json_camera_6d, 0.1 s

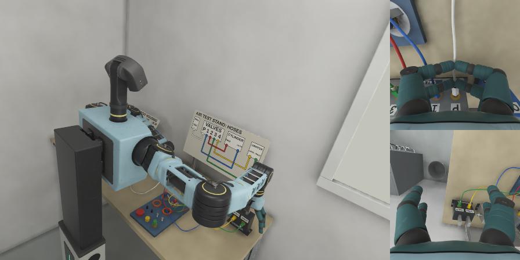R 205 356 884, -16 91 39, -85 -32 41, 112, tips 19 -66 131, 19 66 131, -19 66 131, -19 -66 131. L -177 295 1318, -9 88 46, -72 -38 59, 0, tips 19 6 110, 19 -8 110, -19 -7 110, -19 7 110. Base. Camera 856, 15 -91 -39
{"right": {"position": [0.205, 0.356, 0.884], "rotation": [-0.496, 0.268, -0.826, -0.854, -0.324, 0.407], "gripper": 0.112, "thumb": [0.019, -0.066, 0.131], "index": [0.019, 0.066, 0.131], "middle": [-0.019, 0.066, 0.131], "ring": [-0.019, -0.066, 0.131]}, "left": {"position": [-0.177, 0.295, 1.318], "rotation": [-0.693, 0.280, -0.664, -0.715, -0.381, 0.586], "gripper": 0.000, "thumb": [0.019, 0.006, 0.110], "index": [0.019, -0.008, 0.110], "middle": [-0.019, -0.007, 0.110], "ring": [-0.019, 0.007, 0.110]}, "base": [0.000, 0.000, 0.000]}

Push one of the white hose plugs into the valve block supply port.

{"right": {"position": [0.206, 0.356, 0.884], "rotation": [-0.496, 0.267, -0.826, -0.854, -0.324, 0.408], "gripper": 0.111, "thumb": [0.019, -0.066, 0.131], "index": [0.019, 0.066, 0.131], "middle": [-0.019, 0.066, 0.131], "ring": [-0.019, -0.066, 0.131]}, "left": {"position": [-0.175, 0.293, 1.320], "rotation": [-0.693, 0.281, -0.664, -0.716, -0.381, 0.585], "gripper": 0.000, "thumb": [0.019, 0.001, 0.107], "index": [0.019, -0.003, 0.107], "middle": [-0.019, -0.003, 0.107], "ring": [-0.019, 0.003, 0.107]}, "base": [0.000, 0.000, 0.000]}
